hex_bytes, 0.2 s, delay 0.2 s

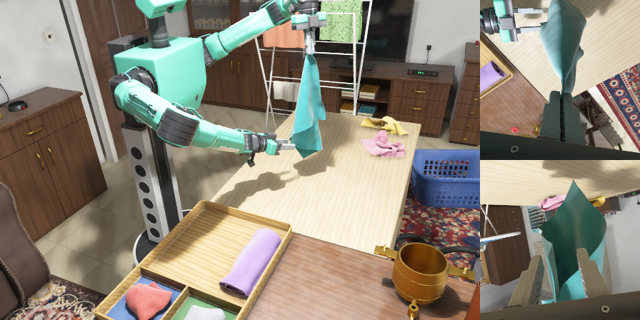R 144 711 1314, 85 31 43, -46 0 89, 38. L 221 352 1324, 5 99 -16, 95 0 30, 2. Base. Camera 1668, -3 51 86, 100 7 0

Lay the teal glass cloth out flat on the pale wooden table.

7FC804809800800800B1B800800800800800800FF5800800800
